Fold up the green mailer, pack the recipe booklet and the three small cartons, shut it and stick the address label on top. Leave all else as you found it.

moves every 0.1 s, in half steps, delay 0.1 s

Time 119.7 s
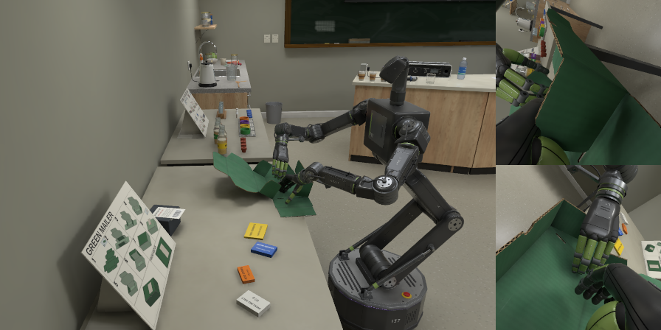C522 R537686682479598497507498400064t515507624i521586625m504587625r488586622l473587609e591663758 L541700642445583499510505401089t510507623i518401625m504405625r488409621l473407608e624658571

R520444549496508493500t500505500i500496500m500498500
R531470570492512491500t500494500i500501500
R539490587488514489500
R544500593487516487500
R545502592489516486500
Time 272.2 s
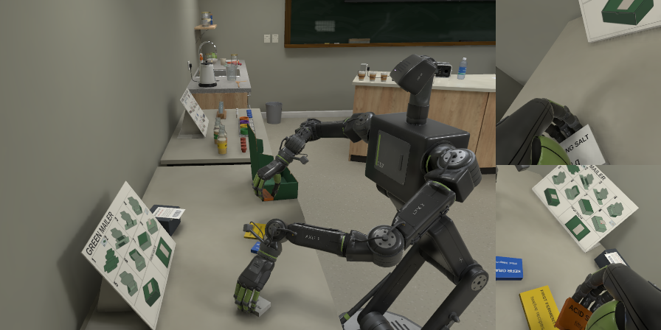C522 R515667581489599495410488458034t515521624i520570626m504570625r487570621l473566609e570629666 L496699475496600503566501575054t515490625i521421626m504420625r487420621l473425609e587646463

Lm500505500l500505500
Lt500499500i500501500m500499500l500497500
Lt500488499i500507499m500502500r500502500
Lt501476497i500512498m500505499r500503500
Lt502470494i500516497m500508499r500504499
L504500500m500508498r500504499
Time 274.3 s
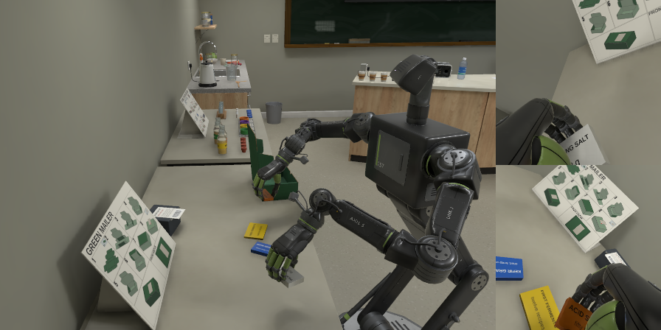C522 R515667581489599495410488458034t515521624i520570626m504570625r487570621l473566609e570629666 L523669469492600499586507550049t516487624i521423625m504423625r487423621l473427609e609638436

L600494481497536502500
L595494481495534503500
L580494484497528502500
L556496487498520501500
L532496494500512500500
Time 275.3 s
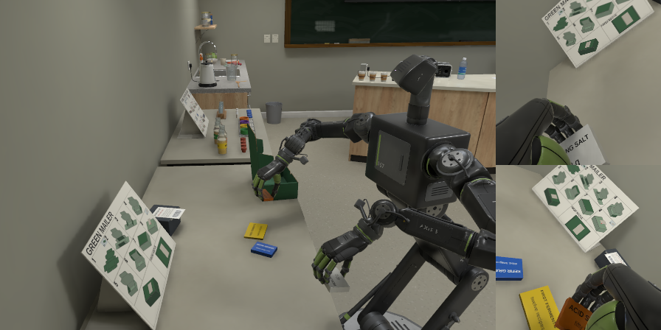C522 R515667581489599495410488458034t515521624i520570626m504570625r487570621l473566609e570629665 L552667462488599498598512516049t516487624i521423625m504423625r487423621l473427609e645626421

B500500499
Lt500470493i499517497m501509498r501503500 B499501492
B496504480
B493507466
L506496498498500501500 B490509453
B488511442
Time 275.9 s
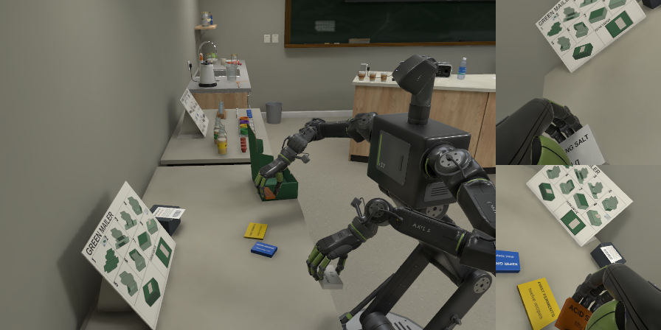C522 R519667587489599496408488463034t515521624i520570626m504570625r487570621l473566609e579629668 L548667467488599499599512510049t515487624i521423625m504423625r488422622l473427609e639626420

B487513434
B486514430
B486514429
B487514431
L500498500 B488513436
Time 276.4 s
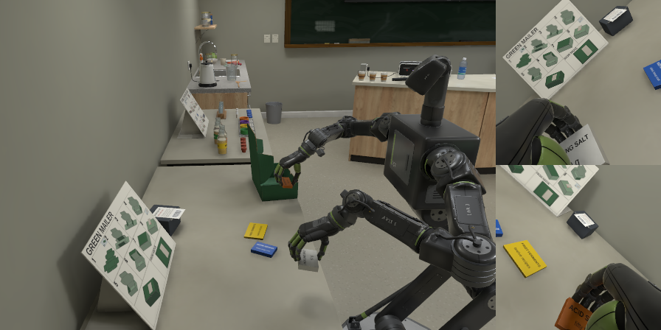C522 R540667611488599499402488488034t515521624i520570626m504570625r487570621l473566609e618629675 L539667487488599502598512485049t515487624i521423625m504423625r488422622l473427609e614626420

B489511444
Rt500528492i500483495m500492498r501498500 B491509454
B493506467
B496503481
hold
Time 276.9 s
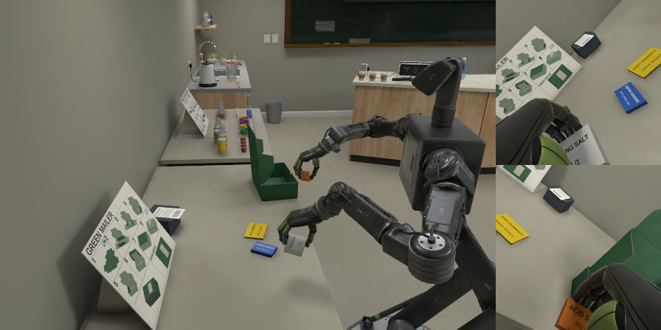C522 R560667626488599501401488507034t514521624i521570626m503570625r488570622l473566609e649629673 L534667504488599504593512466049t515487624i521423625m504423625r488422622l473427609e595626424

hold
hold
hold
hold
R500498512500498500500
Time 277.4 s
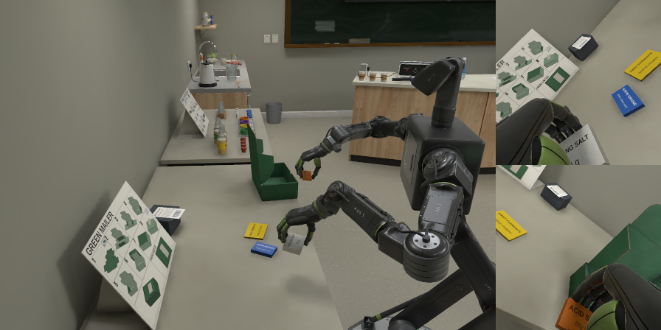C522 R561667627488599501401488508034t514521624i521570626m503570625r488571622l473566609e650629673 L534667506488599504593512465049t515487624i521423625m504423625r488422622l473427609e594626424

R496498531501496502500
R491500556499494503500
R487500575498492504500
R484500589499490506500
R481500596502490506500
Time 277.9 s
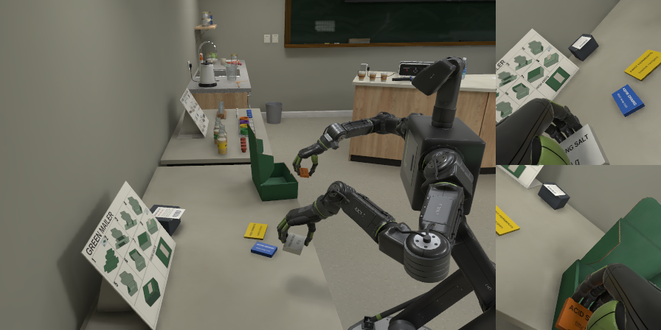C522 R559668638486599500401486504034t514521624i521570626m503570625r488571622l473566609e657624674 L534667505488599504593512465049t515487624i521423625m504423625r488422622l473427609e594626424

R480500598502490506500
R481502596499488506500t503528492i500483495r500496499
R481500596499488506500
R478500595502490506500
R479500592502490506500
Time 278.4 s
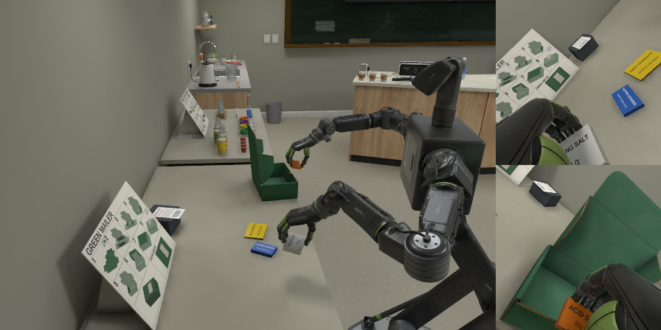C522 R553668665482598498402482493034t515521624i521570626m503570625r487570622l473566609e661619675 L534667505488599504593512465049t515487624i521423625m504423625r488422622l473427609e594626424

R479502585500490504500
R467506559503490501500
R455512529502492496500
R442514495503496493500
R437514472503500491500
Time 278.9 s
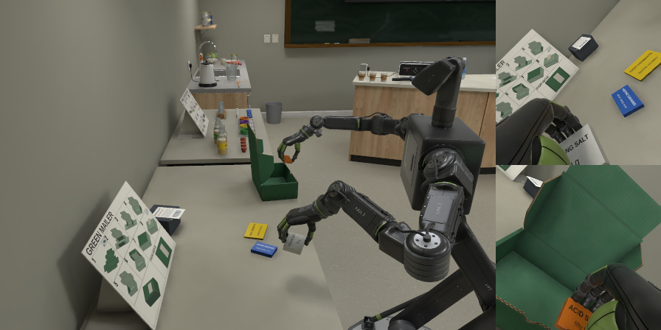C522 R544671684481598496403480484034t515521624i522570626m503570625r487570622l473566609e649627673 L534667506488599504593512465049t515487624i521423625m504423625r488422622l473427609e594626424

R449510469
R467504478502500496500
R486500490
hold
hold
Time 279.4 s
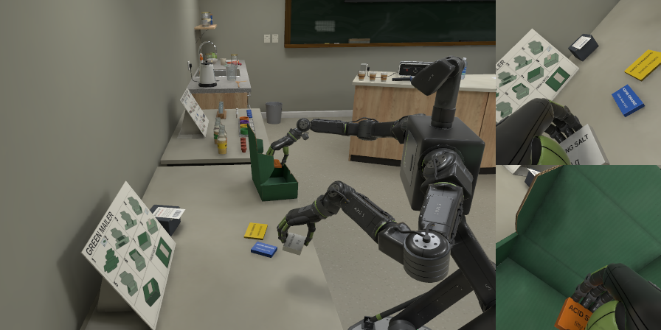C522 R532674679486599497402486484034t515521624i522570626m503570625r487570622l473566609e635631669 L534667505488599504593512465049t515487624i521423625m504423625r488422622l473427609e594626424

hold
hold
hold
R497502499501500494500
R493508497500500488500
R488520496496500483500
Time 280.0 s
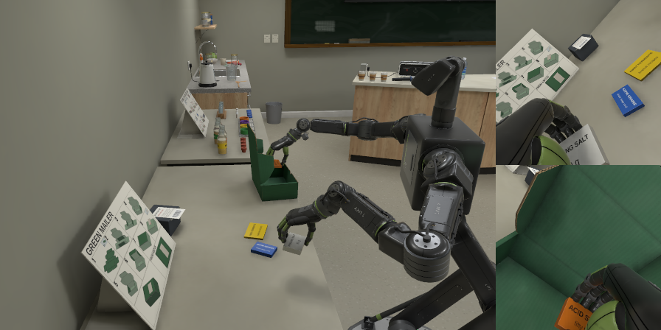C522 R532674680488599498402488484034t515521624i522570626m503570625r487570622l473566609e634631669 L534667505488599504593512465049t515487624i521423625m504423625r488422622l473427609e594626424

R485534495497500481500 Lt502470494m500510498
R490550495497500485500
R498564497e476516482
R503566501e489520486
R504558502
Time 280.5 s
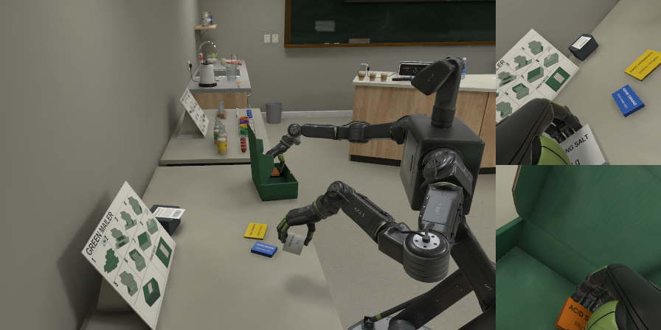C522 R530686678501600495401500484034t515521624i522570626m503570625r487570622l473566609e624633663 L534667505488599504593512465049t516487624i521423625m504423625r488423622l473427609e594626424

R502544499
R502528499
R501516497
R502508499
hold
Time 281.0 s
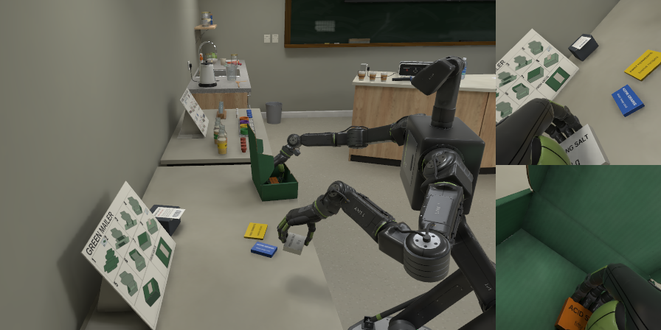C522 R530698679501600495401500484034t515521624i522570626m503570625r487570622l473566609e622637660 L534667505488599504593512465049t516487624i521423625m504423625r488423622l473427609e594626424

hold
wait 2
Rt503528492m501491497
R503496501
hold
Lt500470493r500503500
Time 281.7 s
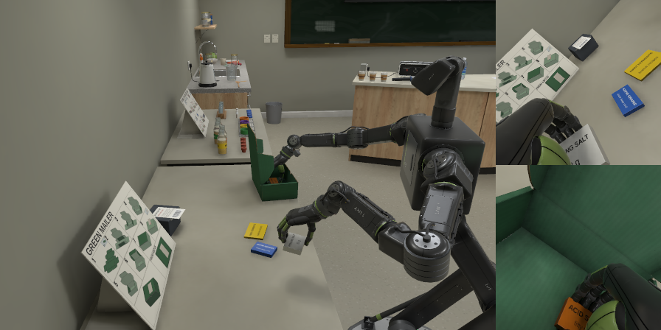C522 R530698679501600495401500484034t516521624i522570626m504570625r487570622l473566609e622637660 L534667505488599504593512465049t516487624i521423625m504423625r488423622l473427609e594626424

hold
hold
Rt500515497i499491498m500496499r500499500
Rt499500500i500499500m500499500r500499500
Rt500498500i500502500m500502500r500502500l500502500
Rt500497500i500504500m500504500r500505500l500505500
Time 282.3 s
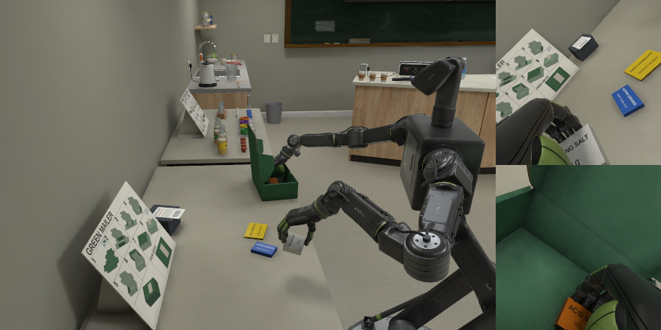C522 R530698679500600495401500484035t516520625i521570626m504570625r487570622l473566609e622637660 L534667505488599504593512465049t516487624i521423625m504423625r488422622l473427609e594626424

Rt500492500i500511500m500511500r500510500l500516500
Rt500490500i500512500m500512500r500511500l500514500
Rt499494500i500508500m500508500
Rt499499500l500505500
hold
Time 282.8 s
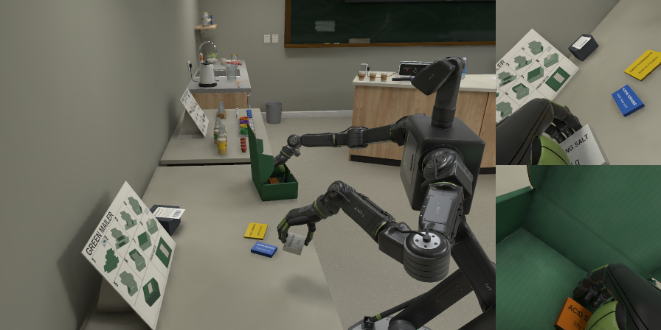C522 R530698679500600495401500484058t516510625i522583626m504582625r487581622l473581609e622637660 L534667505488599504593512465049t516487624i521423625m504423625r488422622l473427609e594626424

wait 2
R503496501
R503488501
R504474500
R506456498500500504500
R510434501502500511500
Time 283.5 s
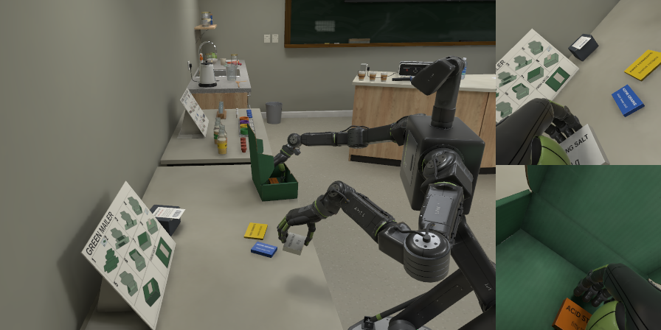C522 R530696679500600495401500484057t515511625i522583626m504583625r487582622l473585609e623637661 L534667505488599504593512465049t516487624i521423625m504423625r488422622l473427609e594626424

R518420505503500515500
R527412509502500518500
R543422515500500519500
R562440526499500517500e584468534
R569460522499500513500
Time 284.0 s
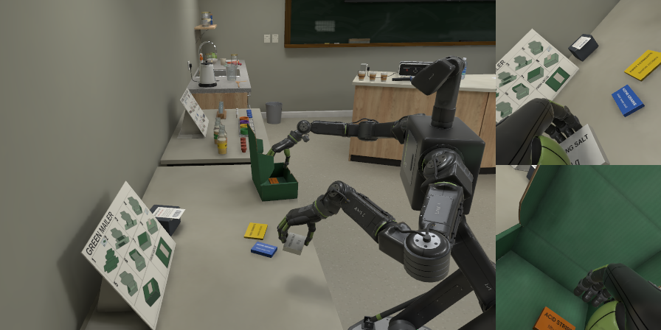C522 R536675681486599498402486484057t515511625i522583626m504583625r487582622l473585609e638631670 L534667505488599504593512465049t516487624i521423625m504423625r488422622l473427609e594626424

R565474501498502508500
R550486467498504504500
R535492432498506501500
R526498407499506498500
R521498396500506496500 Lm501510497r500504499
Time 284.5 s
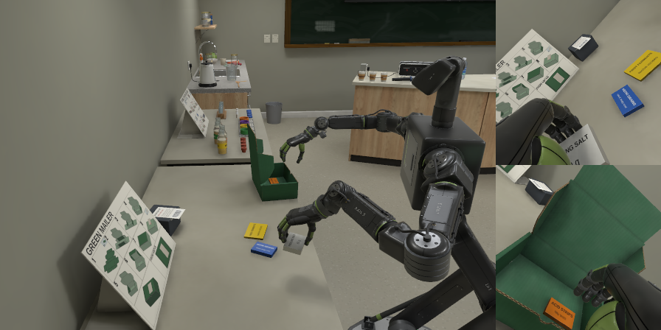C522 R550669677479598498403479487057t515511625i522583626m504583625r487582622l473585609e658622675 L534667506488599504593512465049t516487624i521423625m504423625r488422622l473427609e594626424

R517498394500506496500
R518500395500506496500
R515500395498506494500
R511500395498508497500
R497500400498508497500
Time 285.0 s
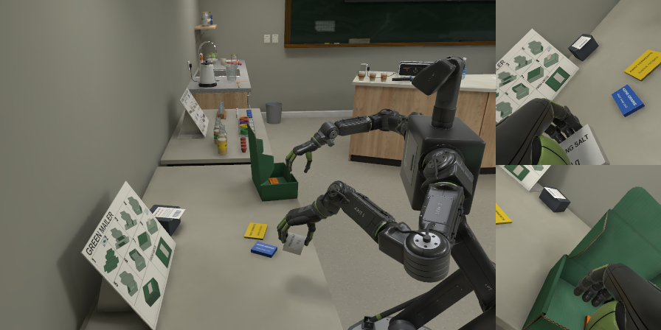C522 R555670648483599499402483493057t515511625i522583626m504583625r487582622l473585609e659622675 L534667505488599504593512465049t516487624i521423625m504423625r487423622l473427609e594626424

R477502405498508494500
R456504409500508493500e403556468
R442506414501510494500e392554455
R439504416501510494500
R440504415500510496500
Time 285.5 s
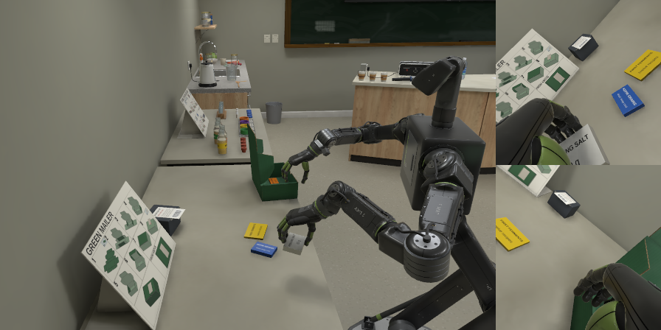C522 R546671622488599499401488501057t515511625i522583626m504583625r487582622l473585609e637636668 L534667505488599504593512465049t516487624i521423625m504423625r487423622l473427609e594626424

R440502415500510496500
R439504416501510494500
R439504416501508494500
R439504413500508496500
R440504415500510496500e425494413
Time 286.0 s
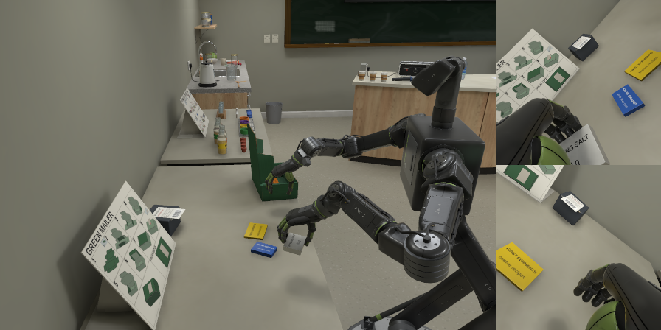C522 R528673599494600500401494511057t515511625i522583626m504583625r487582622l473585609e610644648 L534667505488599504593512465049t516487624i521423625m504423625r487423622l473427609e594626424

R440502418501510497500
R441504419501510497500
R443510423500510496500
R452524436500508496500
R467540457
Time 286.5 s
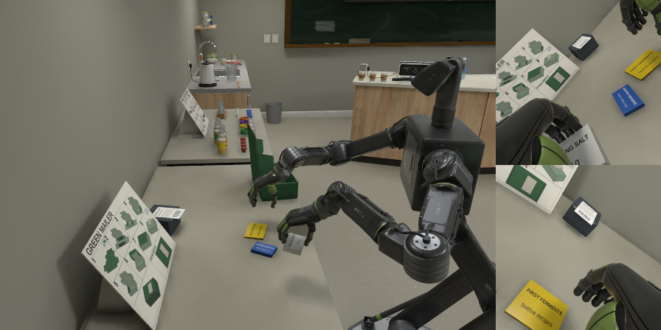C522 R510675576499600501402499520057t515511625i522583626m504583625r487582622l473585609e591642622 L534667505488599504593512465049t516487624i521423625m504423625r487423622l473427609e594626424

R483548478498502501500
R496544493
R502528499
R502510503
hold
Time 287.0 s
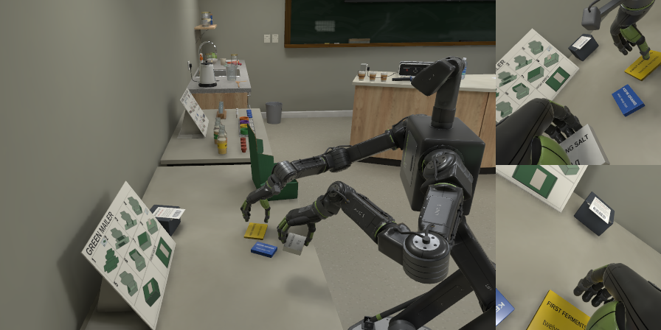C522 R505686569501600500403500522057t515511625i522583626m504583625r487582622l473585609e589644612 L534667505488599504593512465049t516487624i521423625m504423625r487423622l473427609e594626424

hold
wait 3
R502498503
hold
R502498503
hold
